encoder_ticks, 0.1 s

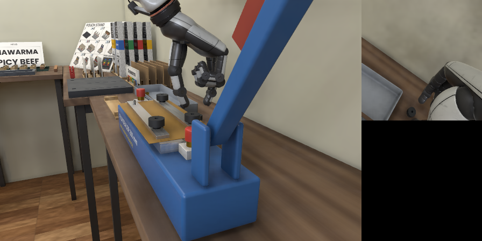R joints -5 8 94 -18 49 -5, 688 59 56, 0 0 -100, 100 -2 0, 19, tips 21 38 176, 22 96 178, 9 61 105, -14 57 94, -30 56 84. Torso joints 204. Base. Camera 411 -507 205, 37 88 -31, 92 -39 0
1996,2134,3114,1847,2606,1992,19,21,38,176,22,96,178,9,61,105,-14,57,94,-30,56,84,204,0,0,2048

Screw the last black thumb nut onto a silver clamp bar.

1995,2144,3116,1850,2590,2000,19,21,38,176,21,96,178,9,62,105,-14,57,94,-30,56,84,204,0,0,2048
